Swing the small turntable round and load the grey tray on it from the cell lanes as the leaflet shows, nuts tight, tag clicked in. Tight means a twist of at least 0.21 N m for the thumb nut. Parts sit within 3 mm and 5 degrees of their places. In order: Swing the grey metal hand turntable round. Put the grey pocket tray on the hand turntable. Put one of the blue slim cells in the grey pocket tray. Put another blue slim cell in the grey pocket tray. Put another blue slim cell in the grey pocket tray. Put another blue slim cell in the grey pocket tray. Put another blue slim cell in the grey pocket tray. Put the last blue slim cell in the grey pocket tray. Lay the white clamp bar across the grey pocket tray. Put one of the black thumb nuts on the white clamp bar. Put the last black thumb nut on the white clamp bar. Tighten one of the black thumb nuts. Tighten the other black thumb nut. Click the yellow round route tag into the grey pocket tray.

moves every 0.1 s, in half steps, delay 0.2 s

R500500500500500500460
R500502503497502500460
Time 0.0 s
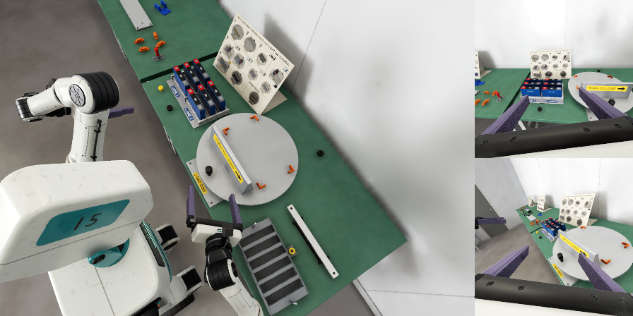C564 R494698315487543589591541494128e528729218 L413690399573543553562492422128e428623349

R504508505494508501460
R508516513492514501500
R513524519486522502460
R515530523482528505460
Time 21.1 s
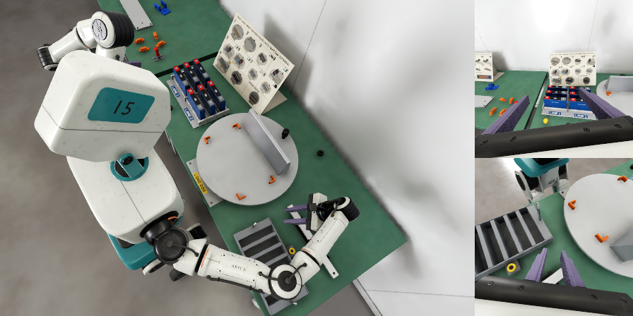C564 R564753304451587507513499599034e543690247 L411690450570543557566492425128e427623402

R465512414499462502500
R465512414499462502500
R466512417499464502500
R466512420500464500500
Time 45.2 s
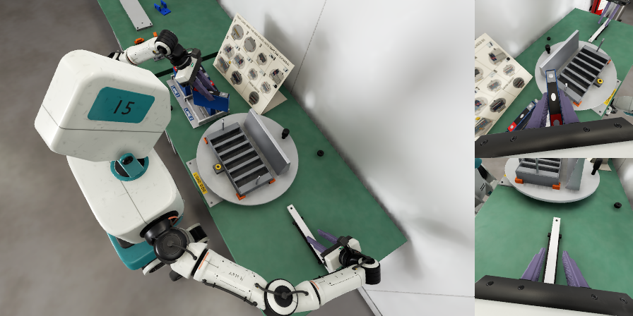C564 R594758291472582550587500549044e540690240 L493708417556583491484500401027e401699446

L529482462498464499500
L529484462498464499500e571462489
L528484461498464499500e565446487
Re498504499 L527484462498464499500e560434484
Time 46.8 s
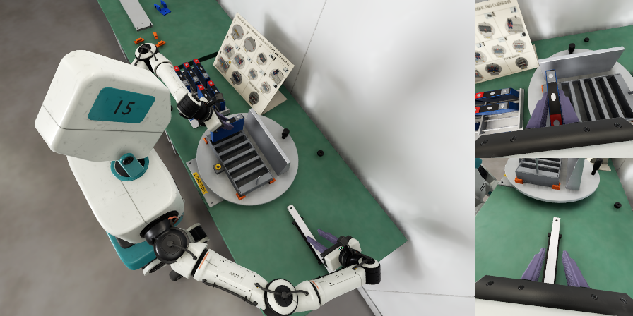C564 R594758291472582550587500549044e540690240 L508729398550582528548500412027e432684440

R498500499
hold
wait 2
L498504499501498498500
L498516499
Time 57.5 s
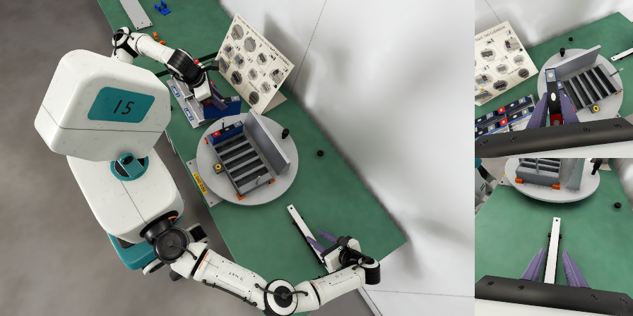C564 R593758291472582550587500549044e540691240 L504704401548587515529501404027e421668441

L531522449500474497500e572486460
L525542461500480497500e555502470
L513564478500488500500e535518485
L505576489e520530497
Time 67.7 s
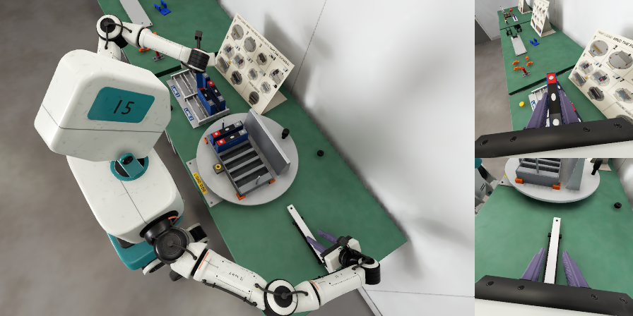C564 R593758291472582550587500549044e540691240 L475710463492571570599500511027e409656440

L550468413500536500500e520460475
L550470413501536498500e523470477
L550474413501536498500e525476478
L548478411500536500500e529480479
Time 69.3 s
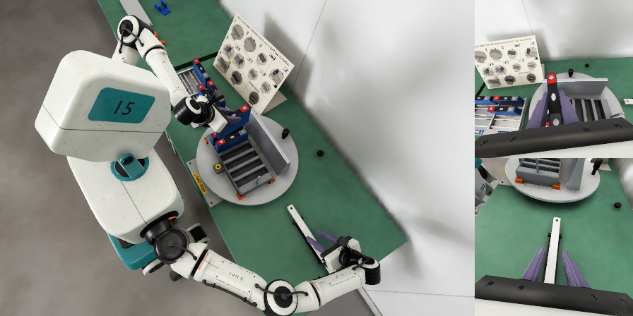C564 R593758291472582550587500549044e540691240 L516703386558571541557500418027e436643420

L512568472500512500500
L505580486
L502576494
L498562499
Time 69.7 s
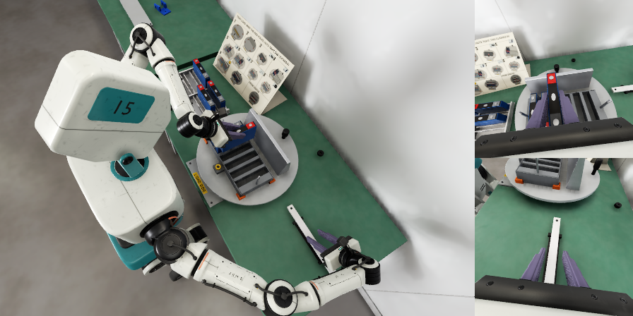C564 R593758291472582550587500549044e540691240 L519717379562570535549500413027e444649419

L497542500
L496524499
hold
L498498499
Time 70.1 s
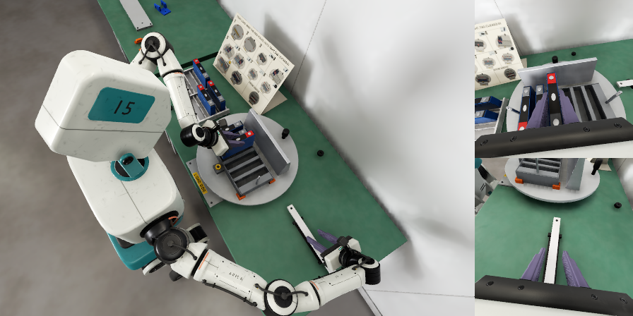C564 R593758291472582550587500549044e540691240 L519729379562571535549500413027e448654419

hold
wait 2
L499504502500502497500
L499516502
L499522502
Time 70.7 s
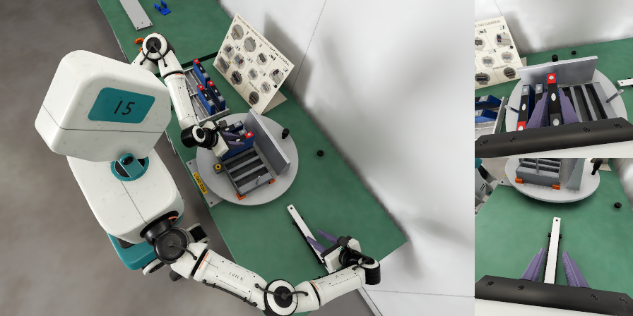C564 R593758291472582550587500549044e540691240 L519729379562571535549500413027e448655420

L498520499
L500522497e511510495
L500530500e512514496
L498526499e511516498
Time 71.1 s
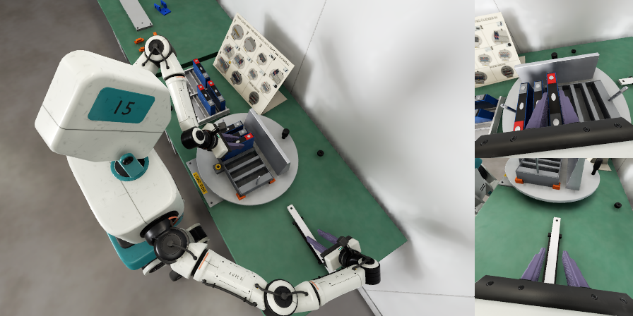C564 R593758291472582550587500549044e540691240 L520734379562570534549499413027e450658420

L498518499e507510497
L498508499e504504498
Le501500498
hold
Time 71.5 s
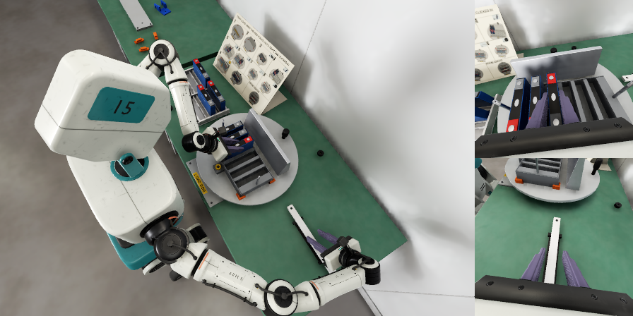C564 R593758291472582550587500549044e540691240 L520740379562570534548499412027e452661419

hold
L500500500500500500510
L500500500500500500506
hold
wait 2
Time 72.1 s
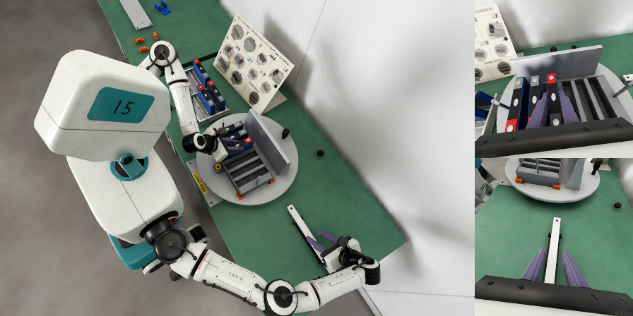C564 R593758291472582550587500549044e540691240 L520740379562570534548499413035e452661419

hold
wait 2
L500486500
L499468502
L498442503500498500500e478466504
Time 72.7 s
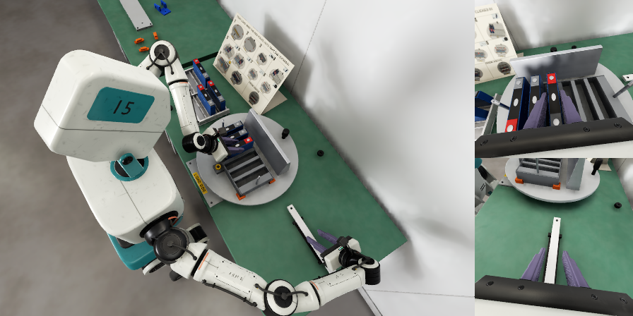C564 R593758291472582550587500549044e540691240 L520740379562570534548499413033e452661420

L496426509500496500500e469454502
L490428525500490500500
L484442543500484500507
L477464564500478500500
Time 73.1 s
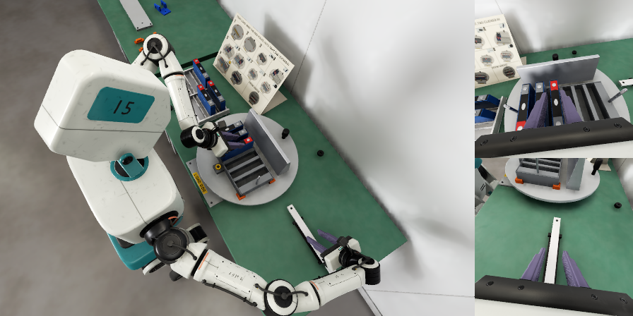C564 R593758291472582550587500549044e540691240 L519727381562570535550499414033e446653421

L471482580500472500500
L465496591500466500500e465496522
L464502597500462500500
L462506598502462501500
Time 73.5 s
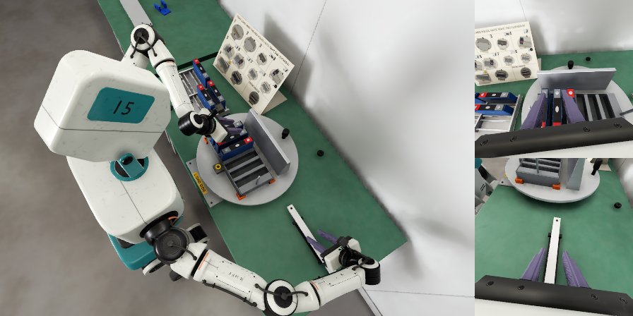C564 R593758291472582550587500549044e540691240 L513720395554570546565499424040e437651426

L461506600502462501500
L460506599500462500500e467508523
L460506599500462500500e466506520
L461506597500462500500
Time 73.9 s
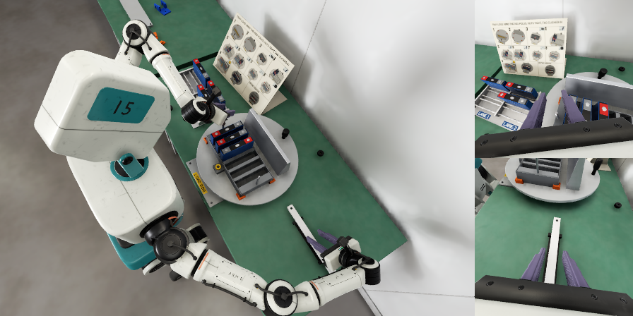C564 R593758291472582550587500549044e540691240 L505721417539571559584499446040e430653432

L460510594502464501500
L460516594502464501500
L460522594500462500500
L459526593500462500500e482518515
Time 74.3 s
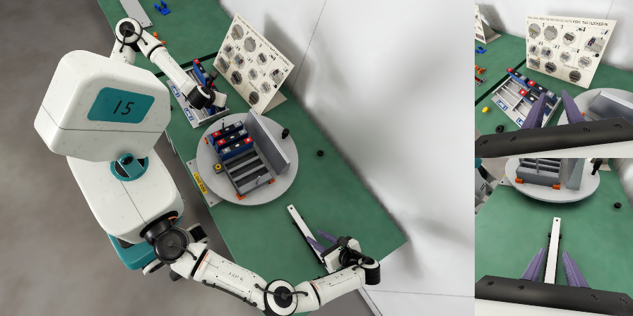C564 R593758291472582550587500549044e540691240 L496723438521571567596499471040e423656436

L459530593502464501500e486518512
L459530593502464501500e489522512
L459532593500464500500e492526511
L460534592500464500500e497526510
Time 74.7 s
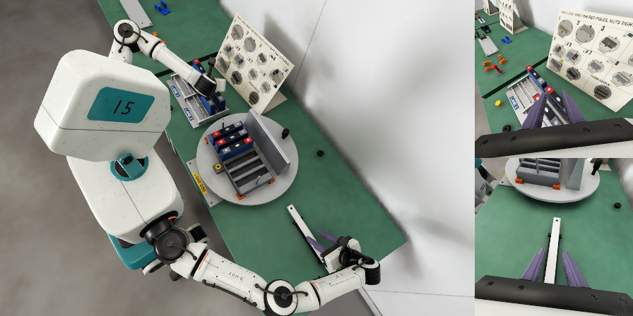C564 R593758291472582550587500549044e540691240 L487729459501571571600500499040e420661440

L460534592500464500500e501526508
L461532590500464500500
L462532586500466500500
L467528575503470500500
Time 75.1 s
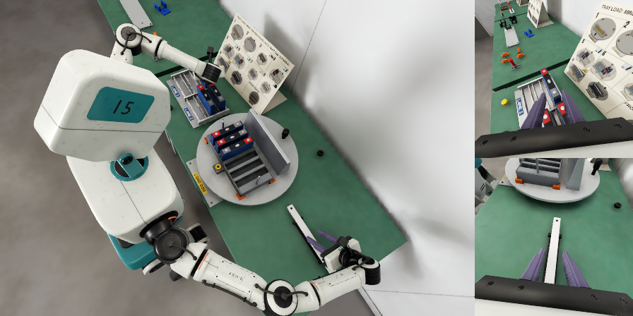C564 R593758291472582550587500549044e540691240 L478737479481571567596500527040e420667442

L475522560503476500500
L486514541500484500500
L491508523500490500500
L496504509
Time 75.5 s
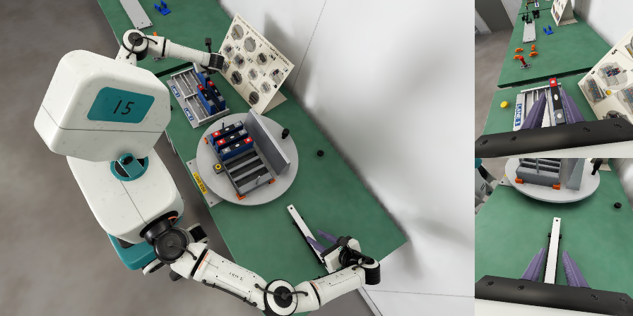C564 R593758291472582550587500549044e540691240 L471742495467571562588500547040e423672442

L500500503
hold
hold
hold
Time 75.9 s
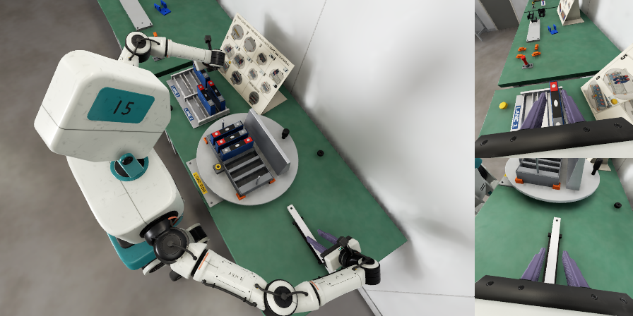C564 R593758291472582550587500549044e540691240 L470743497465571561587500550040e424673442

L502514501
L502528501
L503538500
L503538500
L502534501
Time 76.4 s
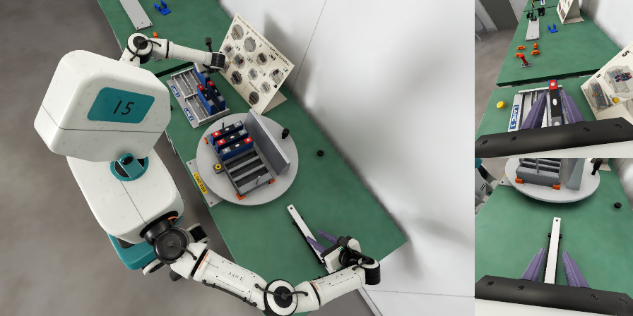C564 R593758291472582550587500549044e540691240 L471748497465571561587500550040e425676442

L500526500
L500514500
hold
hold
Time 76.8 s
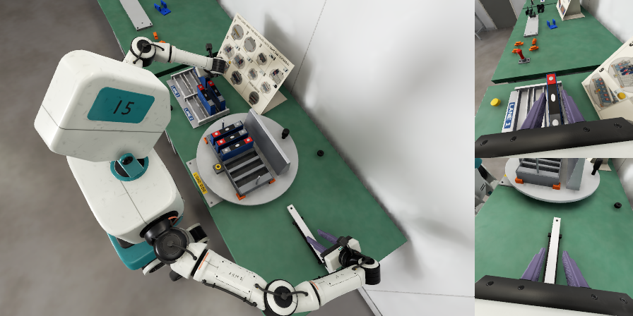C564 R593758291472582550587500549044e540691240 L471754497465571561587500550040e426678442

L500500500501500498460
hold
hold
hold
hold
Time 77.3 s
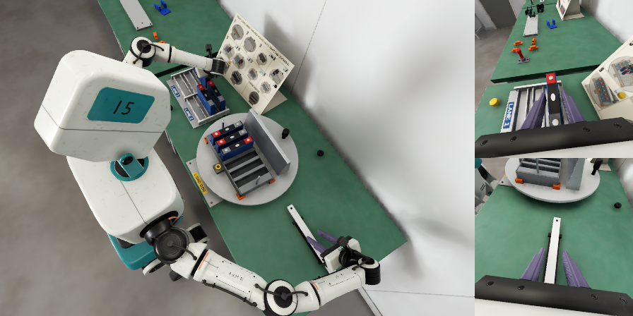C564 R593758291472582550587500549044e540691240 L471754497465571562587499549040e426678442

hold
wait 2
L500484500
L500464500
L502428501e492462497
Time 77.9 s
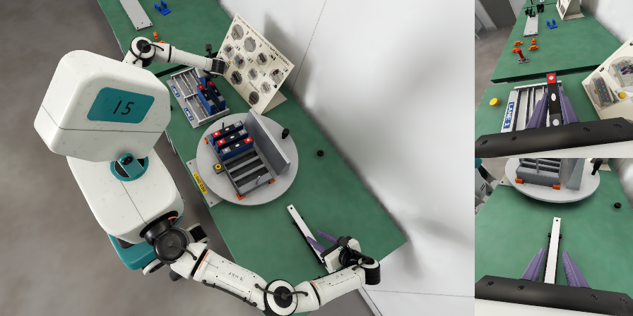C564 R593758291472582550587500549044e540691240 L471754497465571562587500549027e425678442

L502398497
L502384497502500501500
L500388497
L503394492502502501500
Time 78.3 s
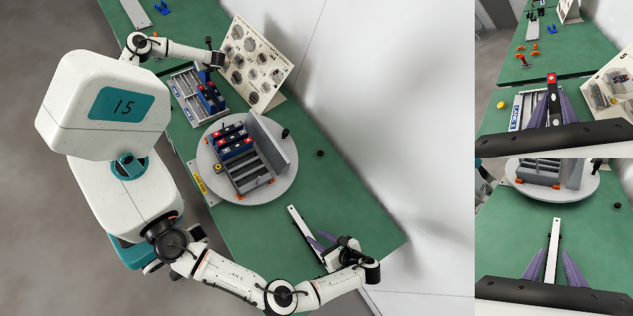C564 R593758291472582550587500549044e540691240 L471738497466571561587500549027e423669441

L507402483503506500500
L515420464503514500500
L524438446502520501500
L532460427500526500500e490468490
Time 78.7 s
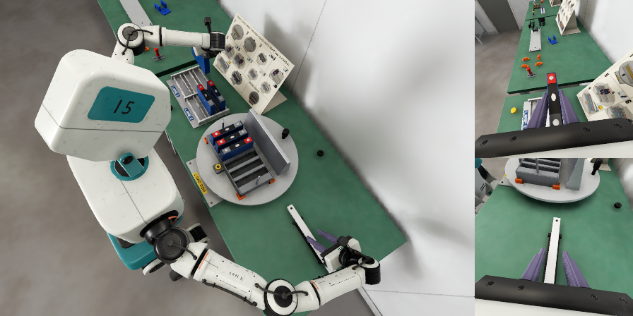C564 R593758291472582550587500549044e540691240 L472717494468571563589499546027e419661440

L538474412500530500500e490472490
L542482402500534500500e494478491
L544486399500536500500e503480490
L545488397500536500500e508480489
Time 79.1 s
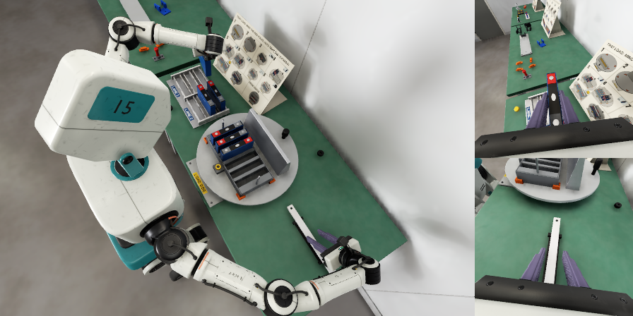C564 R593758291472582550587500549044e540691240 L479710478482571568596499527027e417655438

L545488397500536500500e515480486
L545488397500536500500e519482484
L545490395500536500500e523482482
L545488395500538500500e527482480
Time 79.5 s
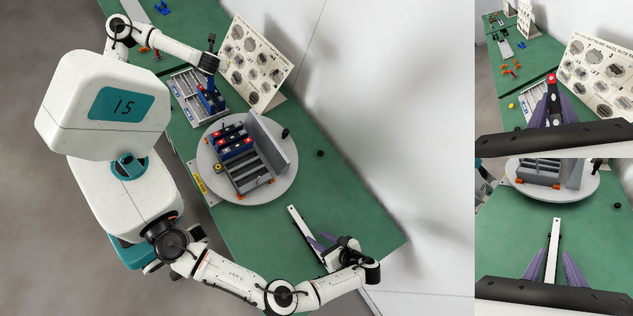C564 R593758291472582550587500549044e540691240 L489708456501571571600499499027e419651435

L545486395500538500500e528480478
L545488395500536500500e532482476
L543490394500536500500e534484473
L545488392500538500500e535484471
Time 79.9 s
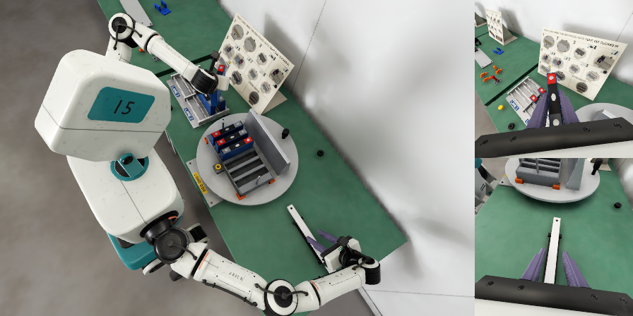C564 R593758291472582550587500549044e540691240 L499706433520571568596500471027e425647430

L543486394500538500500e536484469
L543488394500536500500e537486468
L543488394501536498500e537488465
L545488392501538498500e534490465
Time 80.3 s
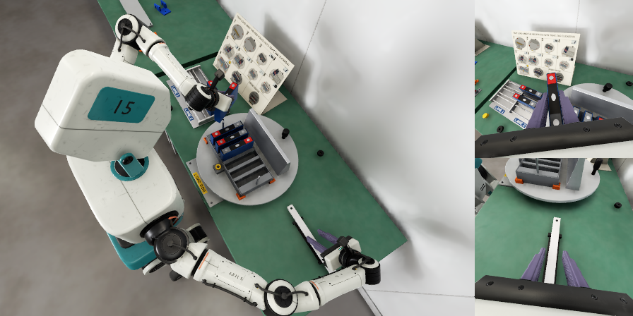C564 R593758291472582550587500549044e540691240 L508704410538571559584500446027e434644424

L542488392498536499500e534492465
L538492397498534499500e536494467
L536498403501534498500e535498468
L530516419501528498500e534508473
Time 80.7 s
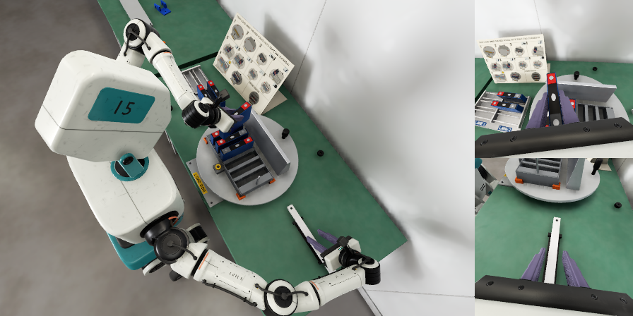C564 R593758291472582550587500549044e540691240 L518703387553571546566500425027e442642416

L521538439500520500500e534516480
L514562463500514500500e532526489
L507580480e531532495
L501580491500502500500e528532495
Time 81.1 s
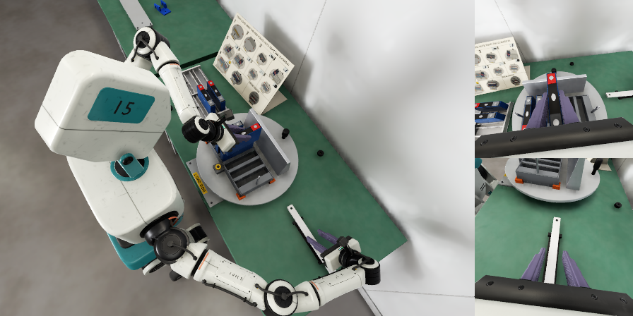C564 R593758291472582550587500549044e540690240 L524709371561571536551500414027e449646411

L498568499e524528497
L497546500e516524502
L497526500e507512500
L498510499e502500497
